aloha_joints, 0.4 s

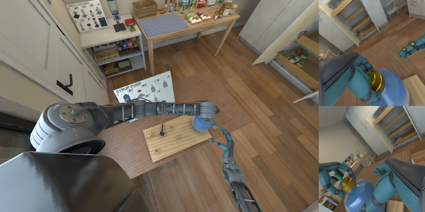R joints 51 40 -94 80 -115 -20 -102, 569 -52 984, 6 96 -27, 100 -6 0, 96, tips 15 -12 123, 21 106 124, 4 106 125, -13 107 122. L joints 34 16 -44 90 12 -75 38, 599 65 1007, -1 1 -100, -100 10 1, 52, tips 16 -12 124, 24 -80 125, 6 -79 125, -10 -40 64. Torso joints 604. Base. Camera 196 51 1667, 25 36 -90, 82 -58 0
[0.593, 0.274, -0.776, 1.562, 0.208, -1.310, 0.665, 0.55, 0.016, -0.012, 0.124, 0.024, -0.080, 0.125, 0.006, -0.079, 0.125, -0.010, -0.040, 0.064, 0.886, 0.707, -1.649, 1.397, -2.011, -0.355, -1.780, 1.00, 0.015, -0.012, 0.123, 0.021, 0.106, 0.124, 0.004, 0.106, 0.125, -0.013, 0.107, 0.122, 0.604, 0.000, 0.000, 0.000]

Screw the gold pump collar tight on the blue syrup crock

[0.733, 0.399, -0.833, 1.401, 0.953, -1.083, -0.308, 0.38, 0.015, -0.027, 0.123, 0.023, -0.072, 0.125, 0.006, -0.070, 0.124, -0.010, -0.040, 0.060, 0.887, 0.704, -1.652, 1.392, -2.014, -0.359, -1.776, 1.00, 0.015, -0.012, 0.123, 0.021, 0.106, 0.124, 0.004, 0.106, 0.125, -0.013, 0.107, 0.122, 0.605, 0.000, 0.000, 0.000]
